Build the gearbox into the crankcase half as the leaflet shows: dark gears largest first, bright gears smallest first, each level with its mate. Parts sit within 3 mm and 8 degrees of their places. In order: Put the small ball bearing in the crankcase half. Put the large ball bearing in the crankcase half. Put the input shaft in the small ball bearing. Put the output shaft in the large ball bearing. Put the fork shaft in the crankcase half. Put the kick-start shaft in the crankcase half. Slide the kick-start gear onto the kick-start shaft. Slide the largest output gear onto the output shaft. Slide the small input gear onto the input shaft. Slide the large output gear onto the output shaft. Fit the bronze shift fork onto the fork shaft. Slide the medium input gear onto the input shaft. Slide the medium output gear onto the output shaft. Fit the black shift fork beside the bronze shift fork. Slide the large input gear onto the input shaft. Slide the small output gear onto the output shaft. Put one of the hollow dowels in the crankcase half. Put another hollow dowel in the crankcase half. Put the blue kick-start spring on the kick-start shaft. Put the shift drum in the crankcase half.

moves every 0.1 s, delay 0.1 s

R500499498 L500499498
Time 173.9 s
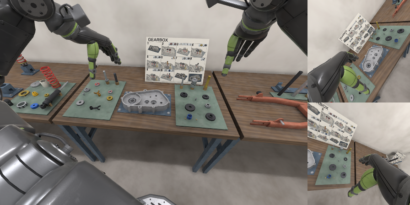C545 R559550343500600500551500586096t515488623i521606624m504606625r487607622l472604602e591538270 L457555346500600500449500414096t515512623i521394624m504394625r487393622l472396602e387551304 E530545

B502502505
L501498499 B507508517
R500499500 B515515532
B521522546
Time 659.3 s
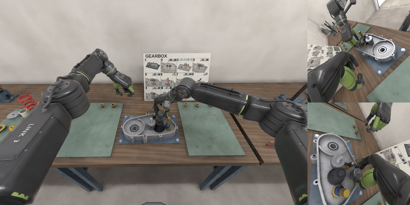C544 R513624359502600497423504563026t515525624i524566626m507566625r490542556l478541551e594570303 L465611377500600500402500522013t518473606i517433608m507456574r490460566l478461560e444559312 E500543

hold
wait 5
R500500499
R500501499
hold
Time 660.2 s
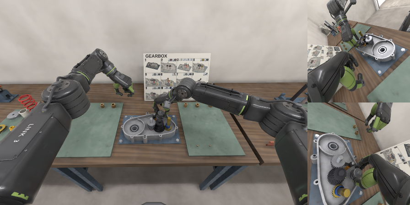C544 R513624359502600497423504564026t515525624i524566626m507566625r490542556l478541551e594570303 L465611377500600500402500522013t518473606i517433608m507456574r490460566l478461560e444559312 E500543

R500499498
hold
hold
R500500499t502516496i498488496m500495498
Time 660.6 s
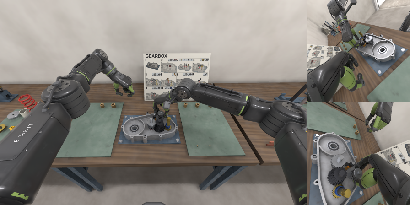C544 R513625359502600497423504563026t515525624i524566626m507566625r490542556l478541551e594571303 L465611377500600500402500522013t518473606i517433608m507456574r490460566l478461560e444559312 E500543

Rt501505499i499496499m500498499
Rt500499500i500501500m500501500
Rt500497500i500503500m500503500
Rt500495500i500505500m500505500
Rt500492500i500509500m500510500r500500503l500499502
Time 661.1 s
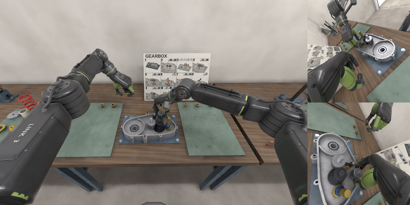C544 R513625359502600497423504563030t515523624i524569626m507568625r490542556l478541551e594571303 L465611377500600500402500522013t518473606i517433608m507456574r490460566l478461560e444559313 E500543

Rt500495500i500507500m500507500r500499504l500498505
Rt500498500i500503500r500498507l500499504
R500498499t500501500r500500504
R501496499r500501503l500500502
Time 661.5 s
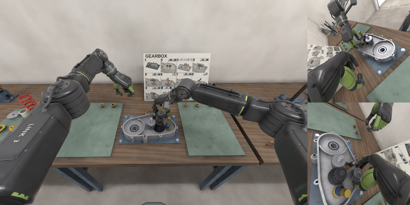C544 R513625359502600497423504563045t515517624i524577626m507576625r490541561l478540555e594571303 L465611377500600500402500522013t518473606i517433608m507456574r490460566l478461560e444559312 E500543

R501492499r500500502
R501487500r500500502
R500484500l501500502
R500480500r500499501
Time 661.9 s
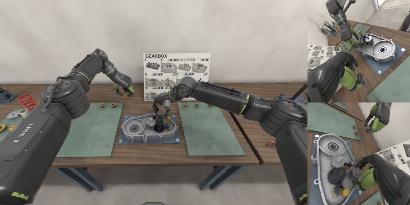C544 R513622359502600497423504563043t515518624i524576626m507576625r490541564l478540557e594569303 L465611377500600500402500522013t518473606i517433608m507456574r490460566l478461560e444559312 E500543

R499476500r500499501
R500476499l500499501
R500479498
R500486499
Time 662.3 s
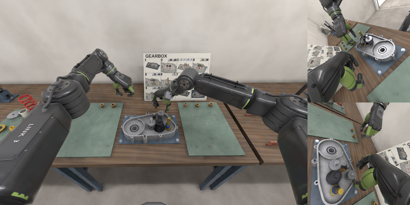C544 R513613359502600497423504563043t515518624i524576626m507576625r490540566l479539559e594565304 L465611377500600500402500522013t518473606i517433608m507456574r490460566l478461560e444559312 E500543

hold
hold
hold
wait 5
R503496498t500496500i500503500m500503500e503495499 L498497496500499500500t499505500i499495500e474503497
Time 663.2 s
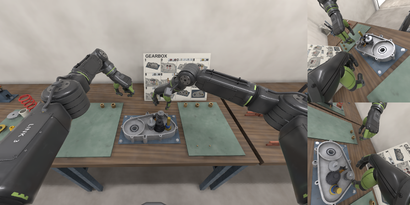C544 R513610359502600497423504563043t515518624i524576626m507576625r490540566l478539560e594564304 L465611377500600500402500522013t518473606i517433608m507456574r490460566l478461560e444559312 E500543

R507493497501501500500 L496495492500497500500
R508491496501502500500 L494495488500495500500
R512488494500503500500t500495500i500505500m500505500 L494491488501493499500t499506501i499494500
R521485492500504500500 L491490484500490499500e456501485
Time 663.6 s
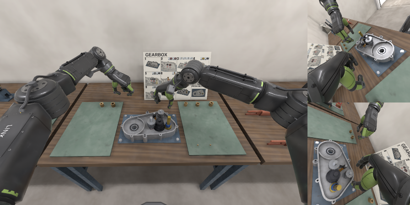C543 R507601357502600498424503565049t515514624i524579626m507579625r490540566l478539560e589556301 L455603373499600500402499518020t517477606i517429608m507456574r490460566l478461560e420553308 E500543

R528481490500505500500t500494500i500506500m500506500 L489487480500487499500t499506501i499494500
R531481487500506500500t500495500i500505500m500505500e524491483 L488485476500485500500t499506504i499494504
R533482486501506500500t500494500i500506500m500506500 L488484475500485500500t499504503i499495505
R536487484500506500500t500494500i500505500m500505500 L487486474500485499500t500507509i500495509
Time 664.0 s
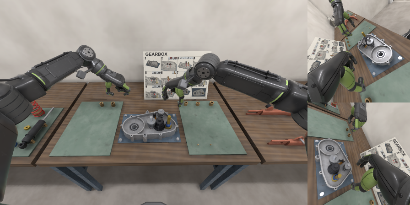C543 R523594356502600498429503571062t515508624i524586626m507586625r490540566l478539560e603553298 L456598369500600500400500499031t516485608i516421609m507456574r490460566l478461560e404552303 E500543

R537492482500507500500t500494500i500506500m499506500 L487488473500484499500t500506508i500495508
R536493483500507500500t500494500i500506500m499506500 L487489474500484500500t500508511i500494511
R536493484500507500500t500493500i499506500m500507500e524496471 L488490475499484500500i500496506
R538494483500507500500t500494500i499505500m500506500 L488491475499484499500t502509505i500493504
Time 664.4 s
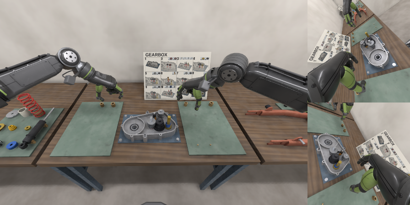C543 R541591347501600499437502578077t515501624i524593626m506593625r490540566l478539560e617552284 L451594356500600501403500476044t515493619i515413621m507456574r490460566l478461560e389550289 E500543

R538494482500507501500t500494500i500506500m500507500 L488491475500485499500t503504502
R537493483500507500500t500495500i500505500 L487489474500485500500t500510501i500490501
R536494482500507500500t501494499i500506499m500507500e517497467 L486490474499484500500t498503500i500497500e481493470
R536493482500507500500t501496499i500504499 L487490474500484500500t498510498i501491498
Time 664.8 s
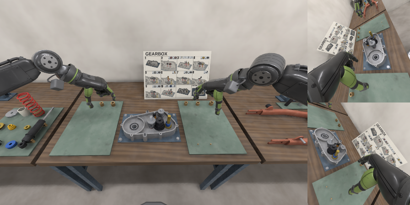C543 R555589341501600499445501584094t514492624i524602626m506601625r490540566l478539560e624553272 L443591346500600501412501452057t517502625i515403625m507456574r490460566l478461560e377550276 E500543

R534494483500506500500i500503499 L488491474500485500500
R528498485500505500500 L489494478499487500500t500507499i500494499
R522497489500504500500 L491493484499490500500
R515498493500503500500t500499500 L495495489500494500500
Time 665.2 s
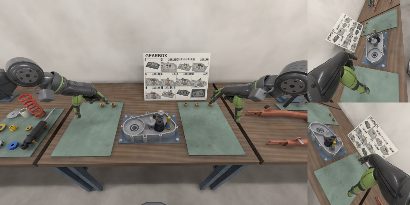C543 R572588333500600500454500589096t515489623i524605624m506606625r490540566l478539560e632553255 L440588335500600501425501434072t515512623i515394624m507456574r490460566l478461560e373549264 E500543

R510499495500502500500 L497497493500496500500
R505499497
hold
hold
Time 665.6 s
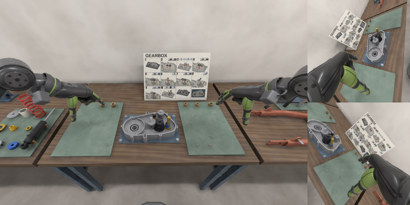C543 R577587331500600500457500590096t515488623i524606624m506606625r490540566l478539560e633553250 L439587332501600501430501429072t515512623i515394624m507456574r490460566l478461560e371549260 E500543

hold
hold
hold
hold
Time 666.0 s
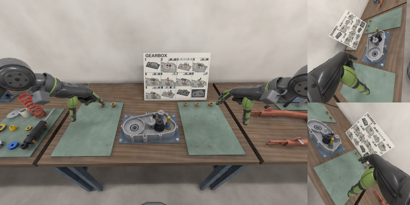C543 R577587331500600500457500590096t515488623i524606624m506606625r490540566l478539560e633553250 L439587332500600500430500429072t515512623i515394624m507456574r490460566l478461560e371549260 E500543

hold
hold
hold
hold
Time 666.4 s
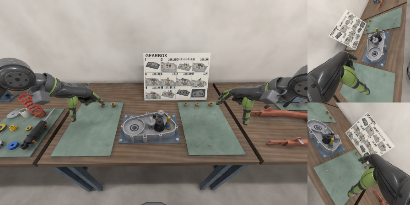C543 R577587331500600500457500590096t515488623i524606624m506606625r490540566l478539560e633553250 L439587332500600500430500429072t515512623i515394624m507456574r490460566l478461560e371549260 E500543

hold
hold
hold
hold
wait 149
done
